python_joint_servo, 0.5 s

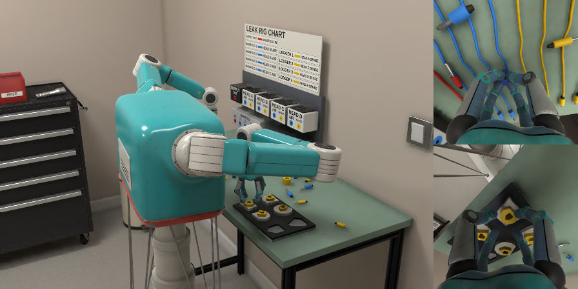R joints 78 24 -77 123 79 -93 103, 266 -33 52, 0 -3 -100, 98 18 0, 41, tips 0 -27 123, 28 0 123, 0 27 123, -27 0 122. L joints 45 104 -69 109 -83 62 -129, 334 539 37, 0 0 -100, -83 -56 0, 10, tips 0 10 123, 11 0 124, 0 -13 123, -10 0 124. Torso joints 454. Base. Camera -304 -1295 752, 32 88 -35, 94 -35 -2
right.servo_j([1.360, 0.418, -1.337, 2.144, 1.373, -1.620, 1.795])
right.gripper.move(0.041)
right.move_thumb(0.000, -0.027, 0.123)
right.move_index(0.028, 0.000, 0.123)
right.move_middle(0.000, 0.027, 0.123)
right.move_ring(-0.027, 0.000, 0.122)
left.servo_j([0.791, 1.813, -1.198, 1.900, -1.447, 1.076, -2.257])
left.gripper.move(0.010)
left.move_thumb(0.000, 0.010, 0.123)
left.move_index(0.011, 0.000, 0.124)
left.move_middle(0.000, -0.013, 0.123)
left.move_ring(-0.010, 0.000, 0.124)
torso.move(0.454)
base.move(0.000, 0.000, 0.000)

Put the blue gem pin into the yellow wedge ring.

right.servo_j([1.304, 0.804, -1.277, 2.362, 1.429, -1.585, 1.629])
right.move_thumb(0.000, -0.028, 0.123)
right.move_index(0.028, 0.000, 0.124)
right.move_ring(-0.027, 0.000, 0.123)
left.servo_j([0.853, 1.864, -1.126, 2.021, -1.419, 1.180, -2.233])
left.gripper.move(0.000)
left.move_thumb(0.000, -0.006, 0.114)
left.move_index(-0.011, 0.000, 0.109)
left.move_middle(0.000, 0.011, 0.108)
left.move_ring(0.012, 0.000, 0.109)
torso.move(0.456)
